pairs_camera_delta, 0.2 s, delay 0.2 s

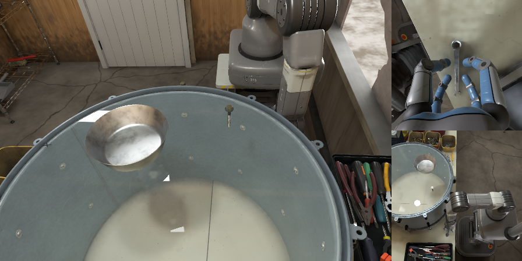R 246 143 852, 8 69 72, -89 38 -26, 35, tips 0 -24 123, 24 0 123, 0 24 123, -24 0 123. Camera 751, -8 -69 -72

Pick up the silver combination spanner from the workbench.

position x=+0 y=+4 z=+5 grip=+1 thumb thumb_x=+0 thumb_y=+0 thumb_z=+0 index index_x=+0 index_y=+0 index_z=+0 middle middle_x=+0 middle_y=+0 middle_z=+0 ring ring_x=+0 ring_y=+0 ring_z=+0
